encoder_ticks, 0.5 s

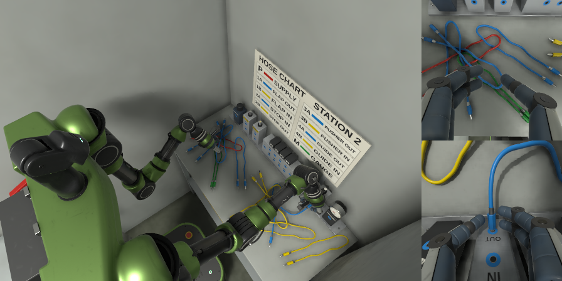R joints -5 37 55 -40 -91 -88, 694 -239 55, 5 0 -100, -5 100 0, 19, tips 0 -19 145, 12 17 146, -12 18 146. L joints 12 -2 122 45 -102 80, 514 223 142, 47 0 -88, -8 -100 -4, 25, tips 0 21 145, 12 -21 147, -12 -21 147. Torso joints 658. Base. Camera 212 -380 1277, 22 48 -85, 83 -54 -10
1991,2469,2678,1591,1013,1048,19,0,-19,145,12,17,146,-12,18,146,2188,2025,3438,2560,889,2953,25,0,21,145,12,-21,147,-12,-21,147,658,0,0,2048

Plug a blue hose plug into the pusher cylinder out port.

1990,2429,2740,1590,1013,1050,21,0,-19,145,12,19,146,-12,18,146,2188,2025,3438,2560,889,2953,25,0,22,145,12,-21,147,-12,-21,147,658,0,0,2048
